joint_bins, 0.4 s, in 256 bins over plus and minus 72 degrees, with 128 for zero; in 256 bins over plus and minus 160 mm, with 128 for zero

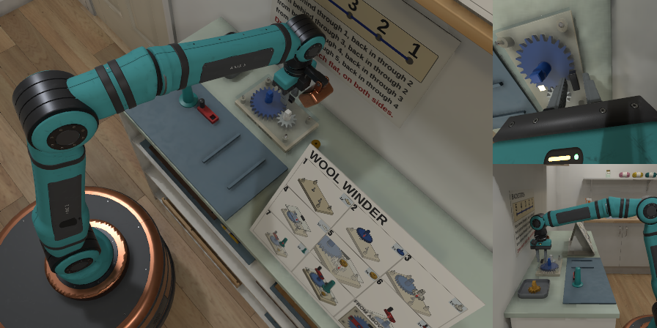R joints -13 12 92 0 76 78, 756 165 51, 0 0 -100, 91 43 0, 30. Base. Camera 410 -445 1001, 16 41 -90, 96 -28 4

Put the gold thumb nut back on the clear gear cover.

131 127 122 128 134 114 86 128 128 128
